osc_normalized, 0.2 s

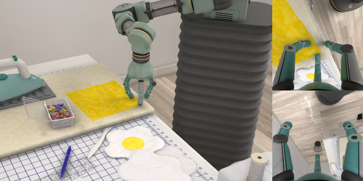R 452 4 267, 0 0 -100, 0 100 0, 142, tips 0 -82 147, 71 41 147, -71 41 147. L 264 532 36, 0 0 -100, -66 -75 0, 44, tips 0 30 147, 26 -15 146, -26 -15 147. Camera -40 1793 797, 21 -84 -49, -97 -26 3

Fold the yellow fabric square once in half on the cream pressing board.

[0.000, 0.000, 0.000, 0.000, 0.000, 0.000, -1.00, 0.000, 0.000, 0.000, 0.000, 0.000, 0.000, 0.000, 0.000, 0.000, -0.001, -0.001, -0.002, 0.000, 0.000, 0.000, 0.37, 0.000, 0.000, 0.000, 0.000, 0.000, 0.000, 0.000, 0.000, 0.000]
